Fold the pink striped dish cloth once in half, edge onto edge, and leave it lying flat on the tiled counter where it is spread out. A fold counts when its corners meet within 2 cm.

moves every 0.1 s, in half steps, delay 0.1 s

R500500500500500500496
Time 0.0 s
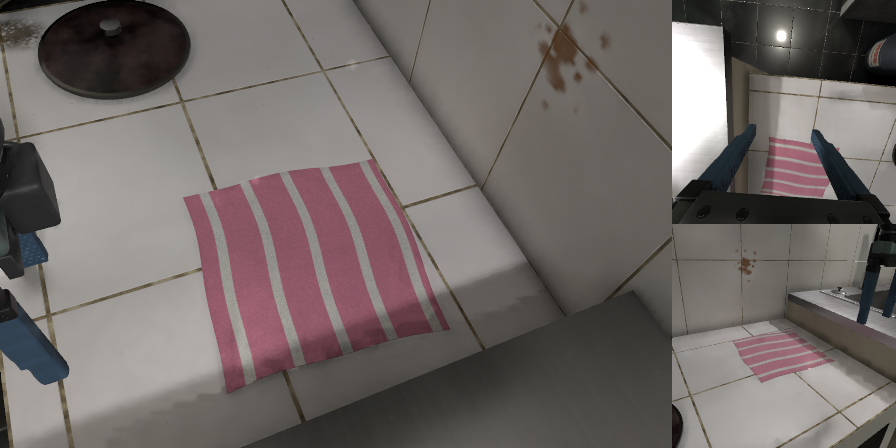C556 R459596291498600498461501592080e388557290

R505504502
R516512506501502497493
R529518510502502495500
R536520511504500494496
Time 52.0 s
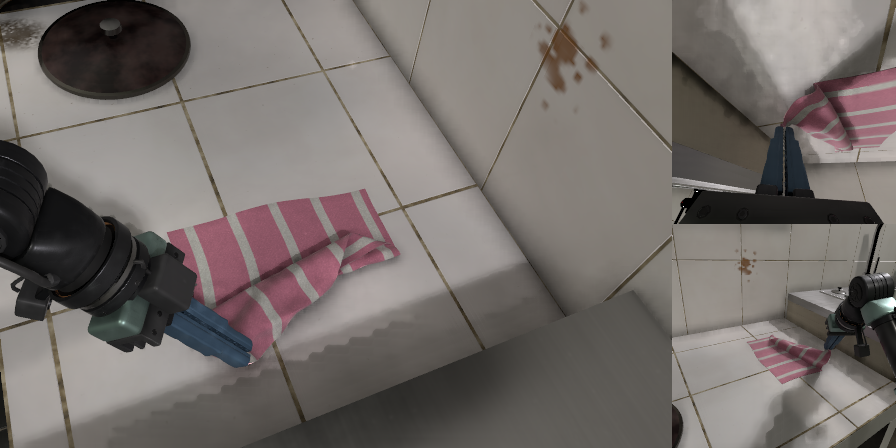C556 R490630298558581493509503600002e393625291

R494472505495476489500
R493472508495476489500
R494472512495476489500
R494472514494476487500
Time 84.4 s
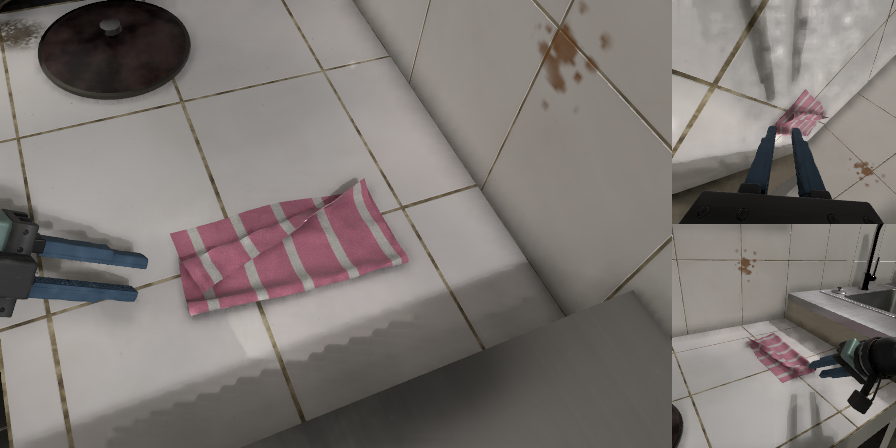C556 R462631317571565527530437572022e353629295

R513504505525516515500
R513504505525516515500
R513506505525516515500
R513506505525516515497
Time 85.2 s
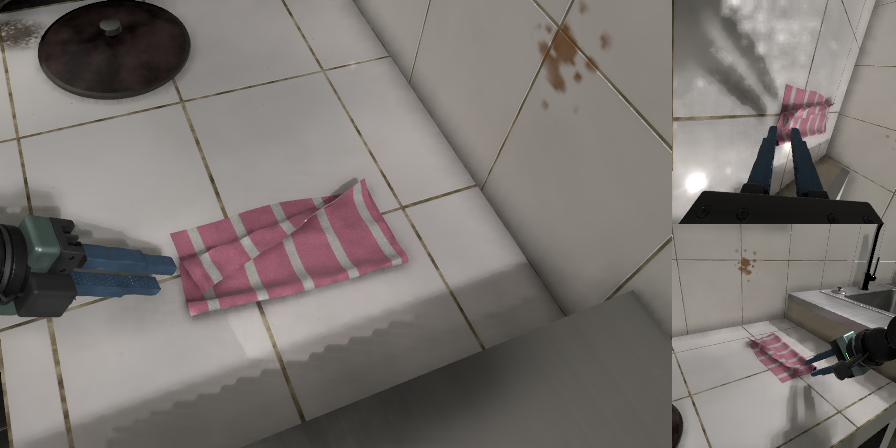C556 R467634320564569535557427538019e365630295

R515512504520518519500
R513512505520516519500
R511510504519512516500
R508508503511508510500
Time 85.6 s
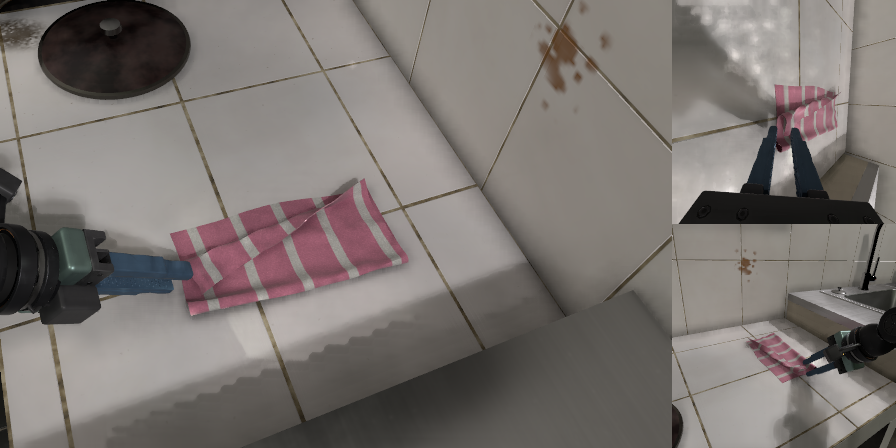C556 R470636321558571540573433515019e371630294

R504506503505504506500
R501502502
hold
hold
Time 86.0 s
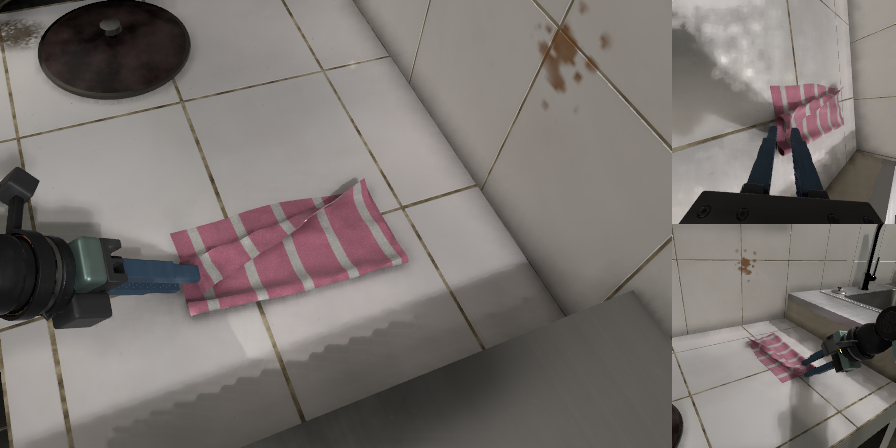C556 R471637322555572542577436508019e373630293

R499496503
R499494507
R502496508
R506498508
R510502506
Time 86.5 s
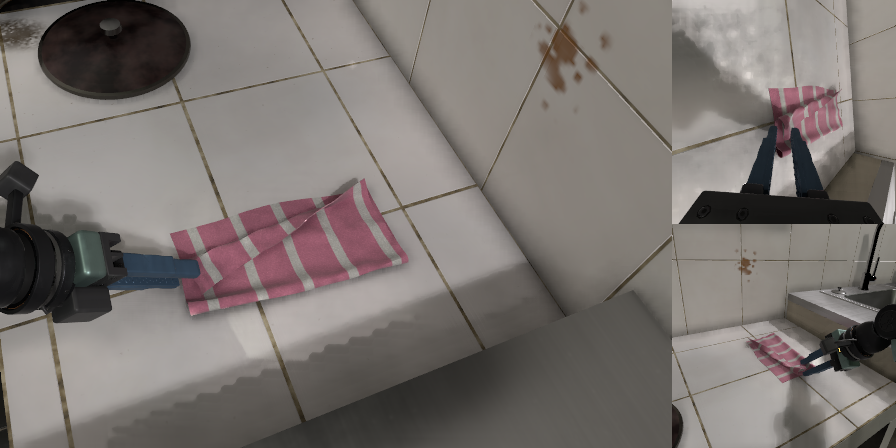C556 R471636323555572542577436508019e374630293

R511502504
R511502504
R509500505
R505500502
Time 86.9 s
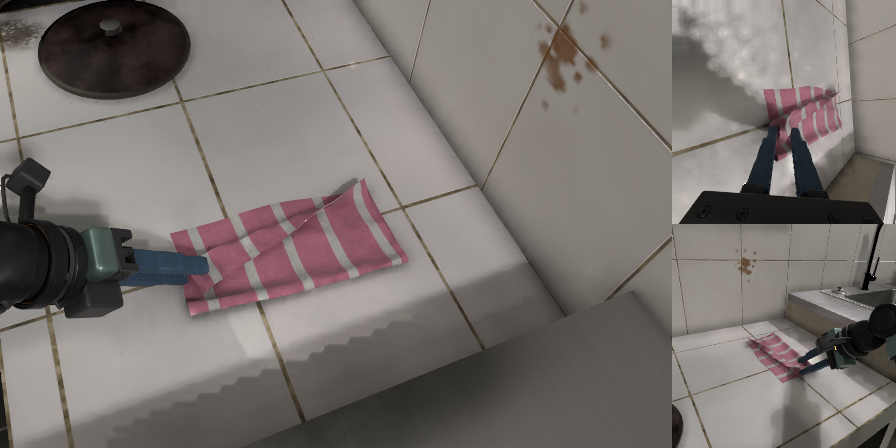C556 R474637324555572542577436508019e376629293

hold
hold
hold
R503502501497496512500
R504504500492494526500
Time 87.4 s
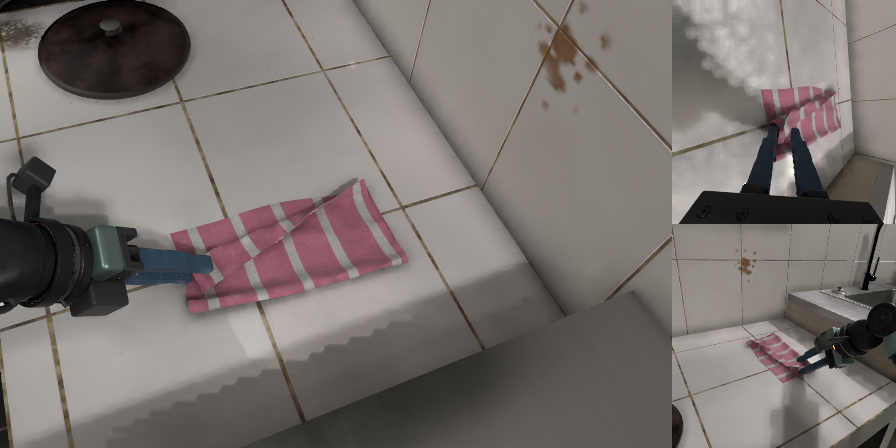C556 R474637325555572542577436508019e376629293

R507502501489492532500
R505502502490492529494
R500502500493494519500
R496502500498498505491
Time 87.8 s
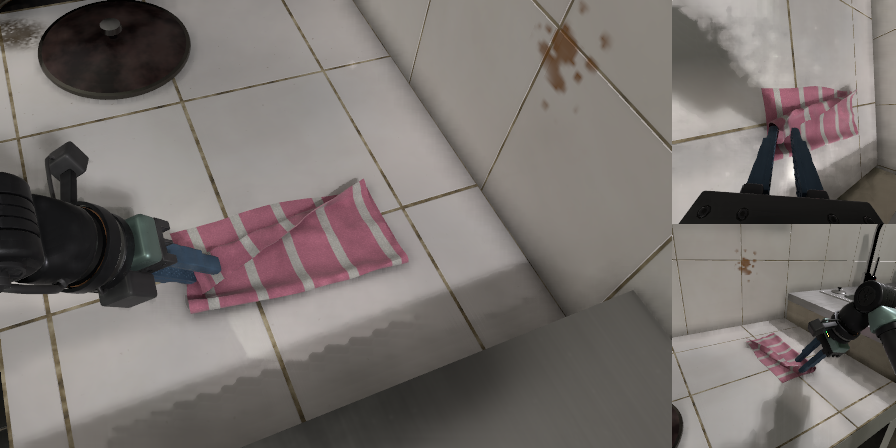C556 R476637325537584539587454516018e392625291

R496502500
R496504500500500500497
R495504498
R495504498500500500495
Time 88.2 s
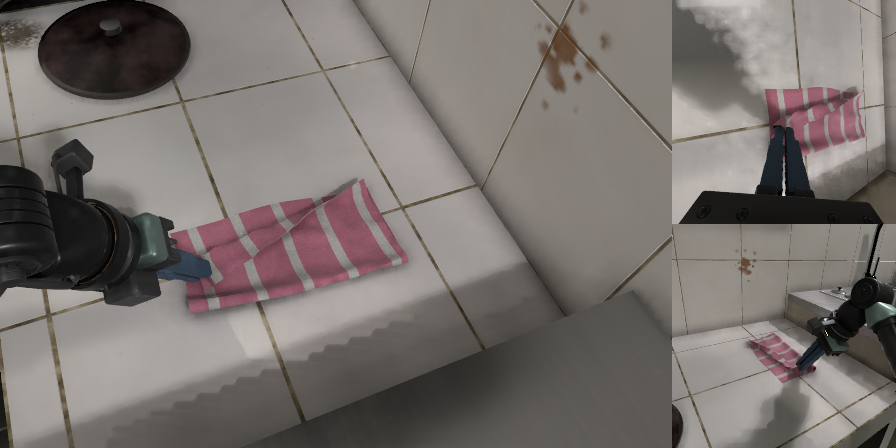C556 R475637325534586538589457518002e393625291

hold
R497502499
hold
hold
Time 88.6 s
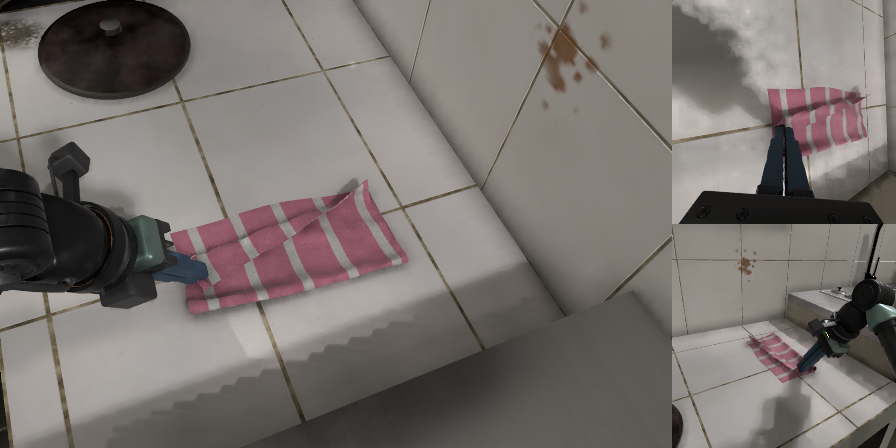C556 R474638324534586539589457518002e392626291

hold
R500498500497494495500
R498498501493488490500
R498498501489480486500
R498496501487474482500
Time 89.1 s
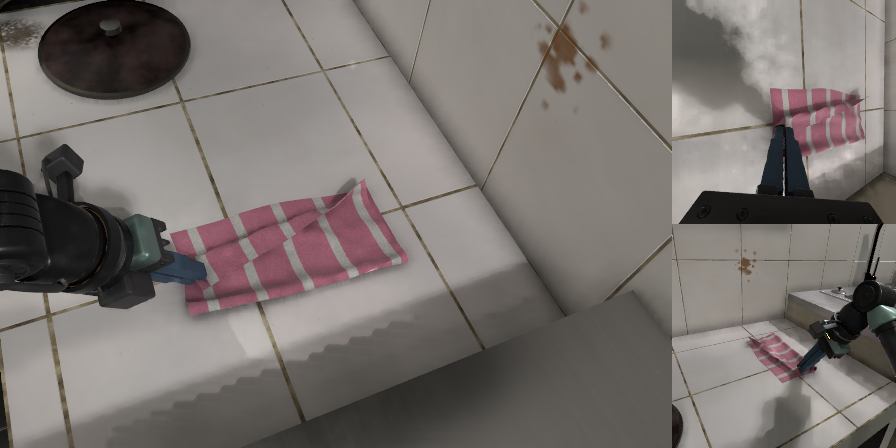C556 R474638324535585538586454523002e391626291

R498496501486472480500
R496496502486472480500
R498496501486474480500
R498496501486474480500
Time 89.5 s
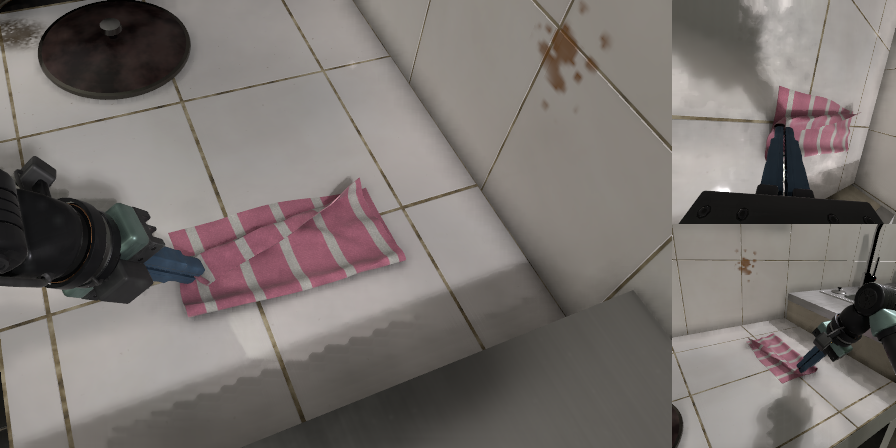C556 R473637324540584537572446544002e388627292

R498496501486472480500
R498496501486472480500
R498496501486472480500
R498498501486474480500
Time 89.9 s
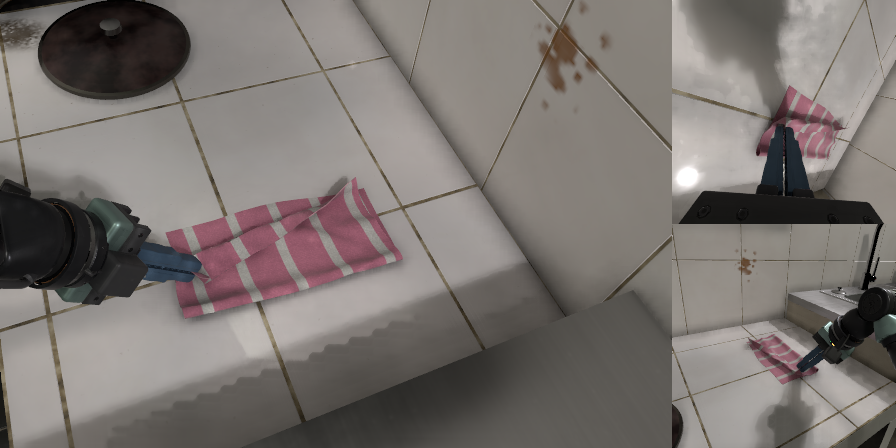C556 R473637324545581537552443563002e384628292

R496498502486474480500
R499498503485472478500
R499500503483474479500
R499498503482476480500
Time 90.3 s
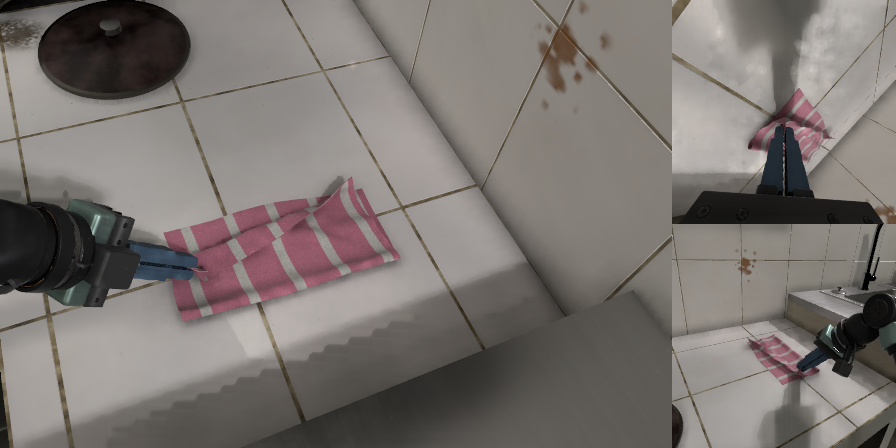C556 R473636324550578538528444578002e379629293

R497498504480476481500
R497498504478476482500
R497498504480478481500
R497498504480478481500
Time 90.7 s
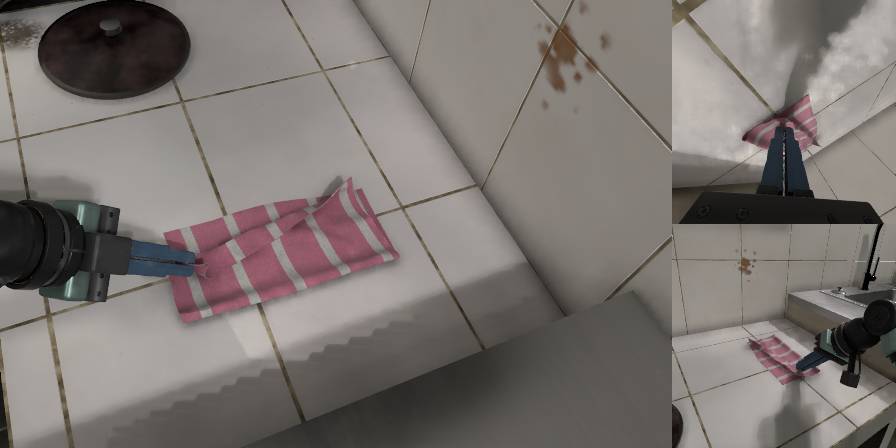C556 R473636324555576536505455589002e376629294

R497498504480476481500
R497498504480476481500
R497498504479478479500
R498500505480478481500
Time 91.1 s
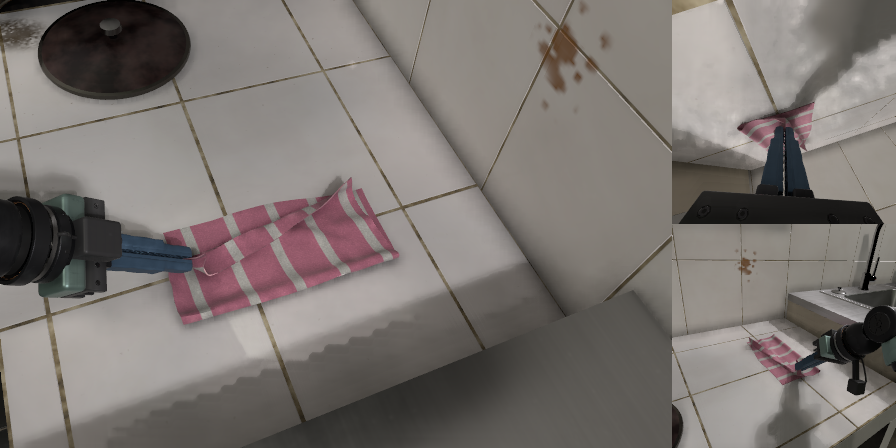C556 R473635324559573534483470594002e372630294

R498500505480476481500
R499500503478476482500
R499498503478478482500
R497498504478478482500
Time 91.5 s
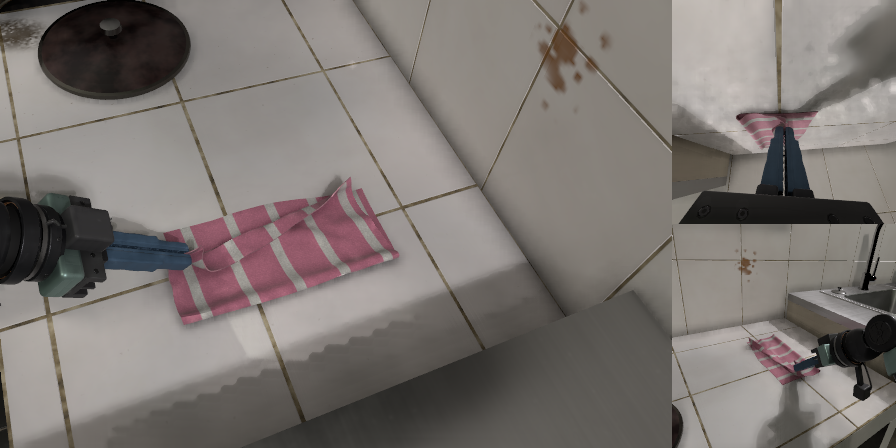C556 R473635325564569534463489592002e367630295

R497500504477478480500
R497500504475480481500
R497502504474482483500e482500509
R497502504474482483500
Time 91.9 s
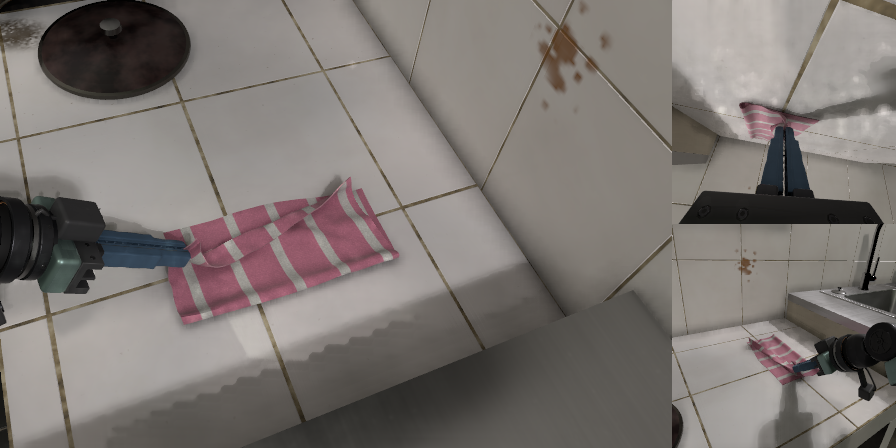C556 R473634326568566532448512585002e363630296

R497502504473480482500
R498502505473480482500
R498502505474480483500
R497504504474482483500
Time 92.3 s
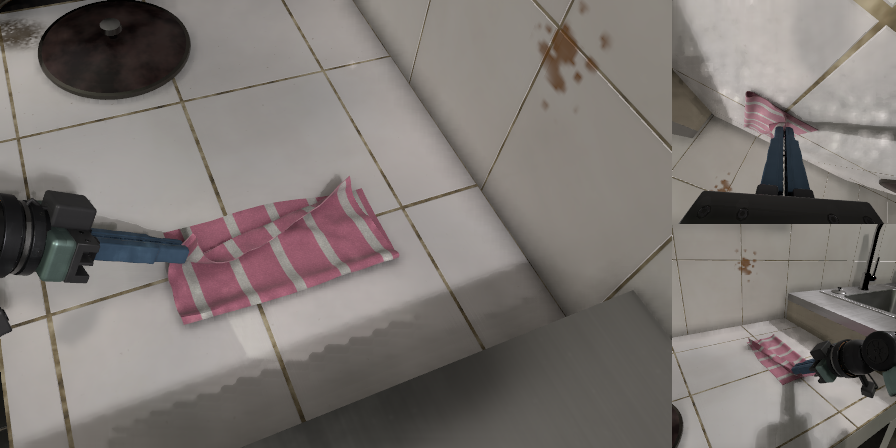C556 R472634327572563530440535572002e359629297

R497504504473482482500
R497502504476482483500
R499502503480484485500
R499502503486488489500
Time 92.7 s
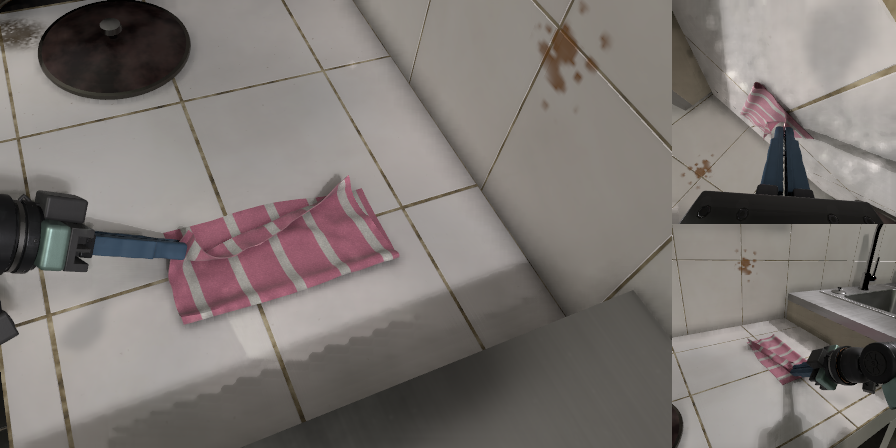C556 R472634328576559528437556554002e355629296

R498502501493494495500
hold
hold
R501500502496494497500
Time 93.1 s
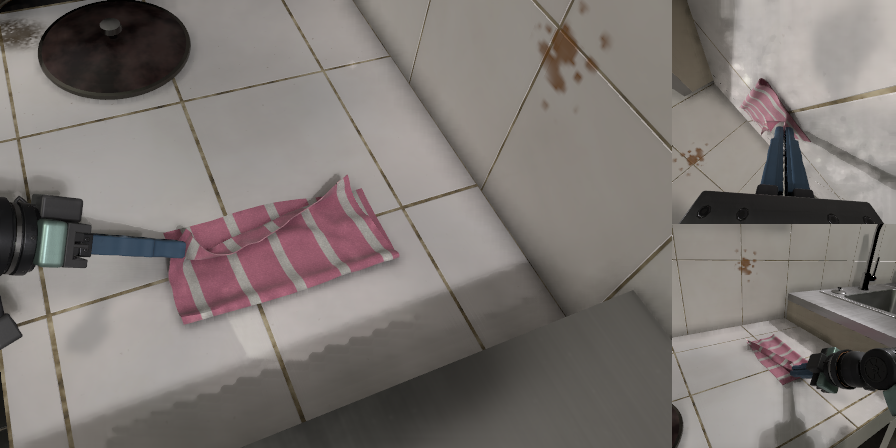C556 R472635329577557529437562547002e354629296

R501500502492488493500
R502500504488480488500
R502500504484474485500
R501500502484472485500
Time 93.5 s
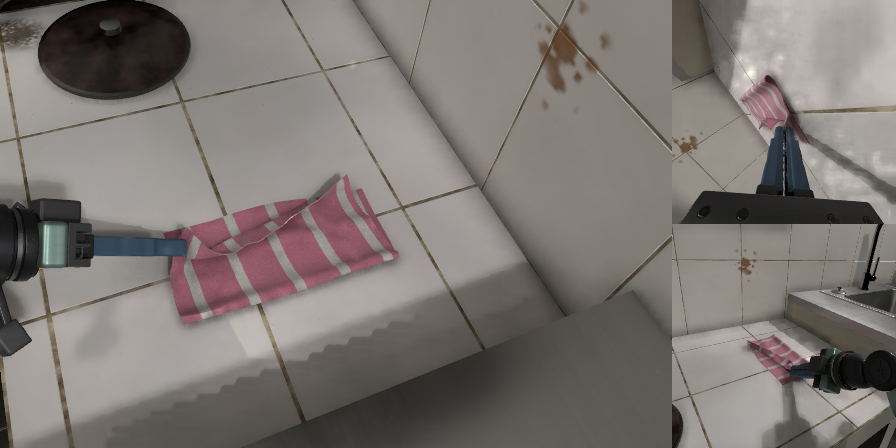C556 R472634329577554534437569534002e353629296

R499500503484472485500
R499500503483472484500
R499502503483472484500
R499502503483472484500
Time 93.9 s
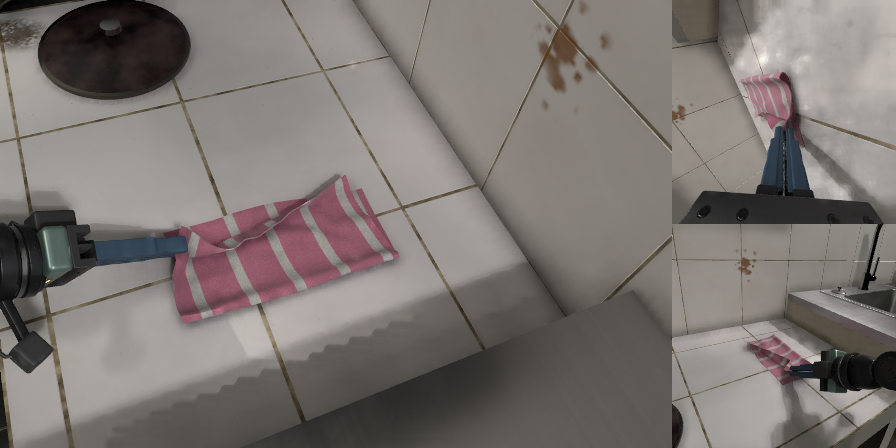C556 R472634330575550544441580512002e353629294

R500502504483472484500
R500502504481472484500
R499502503481472484500
R499502503483472484500
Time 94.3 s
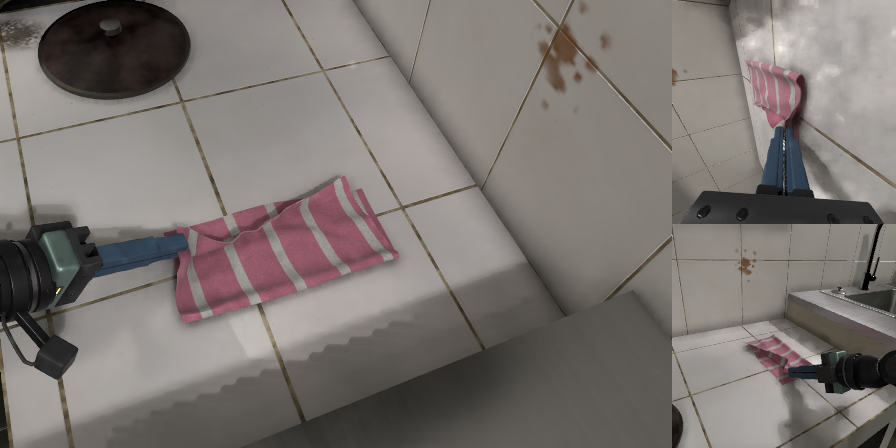C556 R472635331571547552449586492002e355629293

R497502504483474484500
R497502504482476482500
R497502504480476481500
R499502503480478481500
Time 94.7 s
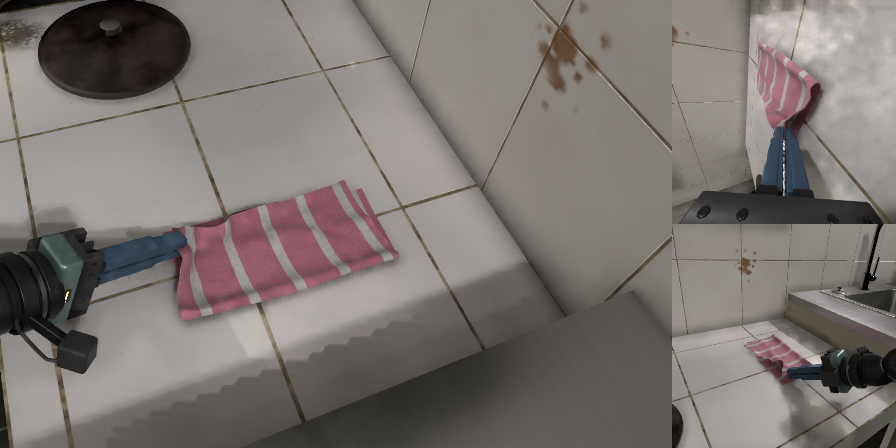C556 R471635332566546559464589471002e358629292

R498502505480478481500
R495502504481476478500
R497502504482478480500
R497502504484482485500
